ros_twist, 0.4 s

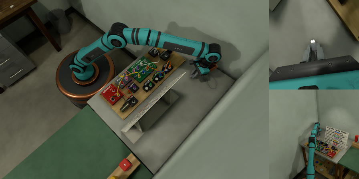R 760 610 13, -8 -25 -97, -96 29 0, 17. Camera 1059 23 1019, -39 18 -90, 55 84 -7

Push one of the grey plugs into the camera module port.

twist: {linear: {x: 0.006, y: -0.040, z: 0.001}, angular: {x: 0.01, y: -0.01, z: 0.62}}
gripper: {position: 0.000}
